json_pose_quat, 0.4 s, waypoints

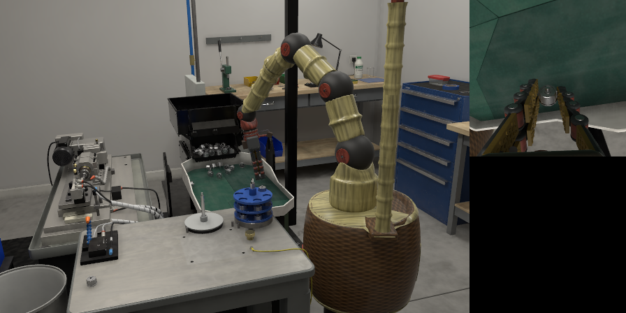R 375 -414 17, -18 7 -98, 15 -98 -10, 26. Base. Camera 275 1406 690, 11 -95 -31, -99 -10 -4
{"arm": {"position": [0.375, -0.414, 0.017], "rotation": [0.041, -0.992, -0.078, 0.086], "gripper": 0.026}, "base": [0.000, 0.000, 0.000]}

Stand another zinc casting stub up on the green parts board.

{"arm": {"position": [0.392, -0.366, 0.018], "rotation": [0.073, -0.975, -0.180, -0.108], "gripper": 0.000}}
